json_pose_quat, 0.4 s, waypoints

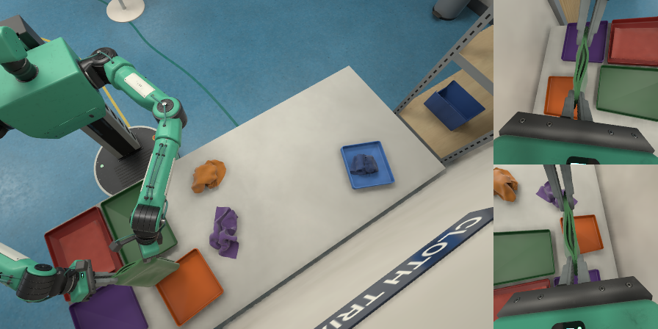R 818 -66 1085, 28 47 -84, 95 0 32, 8. L 818 56 1086, 28 -47 -84, -95 1 -32, 7. Base. Camera 1018 339 2015, -31 17 -94, 53 85 -1
{"right": {"position": [0.818, -0.066, 1.085], "rotation": [0.057, -0.649, -0.705, -0.279], "gripper": 0.008}, "left": {"position": [0.818, 0.056, 1.086], "rotation": [0.059, 0.648, -0.708, 0.277], "gripper": 0.007}, "base": [0.000, 0.000, 0.000]}

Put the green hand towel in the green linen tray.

{"right": {"position": [0.815, -0.066, 1.056], "rotation": [0.049, -0.646, -0.706, -0.286], "gripper": 0.006}, "left": {"position": [0.814, 0.056, 1.057], "rotation": [0.051, 0.645, -0.707, 0.286], "gripper": 0.006}}
